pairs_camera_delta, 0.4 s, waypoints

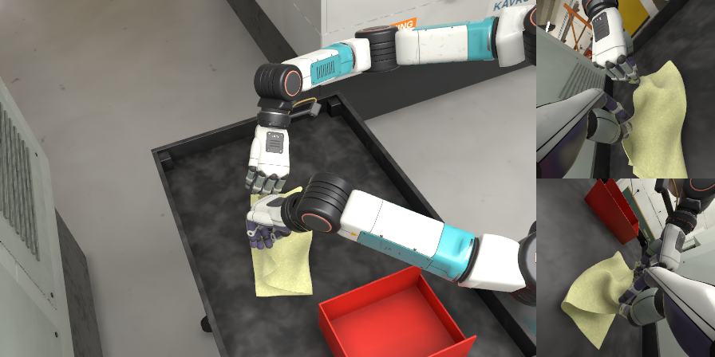R 0 25 1039, -23 69 68, 9 72 -69, 0, tips 16 48 121, 21 61 123, 4 46 123, -13 49 119, -28 51 106. L 9 114 953, -10 74 67, 65 56 -52, 0, tips 16 -53 120, 22 -66 123, 4 -45 122, -13 -51 119, -28 -53 107. Camera 1698, -8 -66 -74

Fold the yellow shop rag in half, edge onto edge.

R: position x=-1 y=+1 z=+2 rotation rx=+0.0 ry=+0.0 rz=+0.1 thumb thumb_x=+0 thumb_y=+6 thumb_z=-2 index index_x=+0 index_y=-4 index_z=-1 middle middle_x=+0 middle_y=-2 middle_z=-1 little little_x=+0 little_y=+0 little_z=+0 | L: position x=-1 y=+1 z=+0 rotation rx=-0.3 ry=+0.5 rz=+0.6 thumb thumb_x=+1 thumb_y=-17 thumb_z=-9 index index_x=-1 index_y=+12 index_z=-3 middle middle_x=+0 middle_y=+3 middle_z=-2 ring ring_x=+0 ring_y=+0 ring_z=+0 little little_x=+0 little_y=+0 little_z=+0
